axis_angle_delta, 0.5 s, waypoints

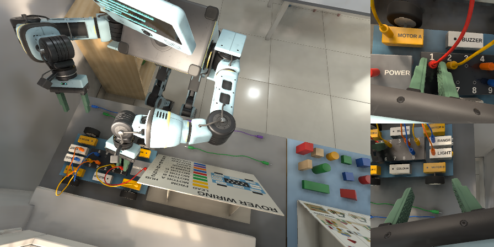R 531 -199 924, 49 17 -86, 32 -95 0, 65. L 651 9 804, 52 -2 -85, -3 -100 0, 19. Base. Camera 713 252 1565, -38 -9 -92, -34 94 5

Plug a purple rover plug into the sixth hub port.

right position: -0.2 0.3 0.0
left position: -0.6 0.0 1.4; rotation: -0.33 0.84 -0.42 0.1; gripper: 1.9
base: 0.0 0.0 0.0
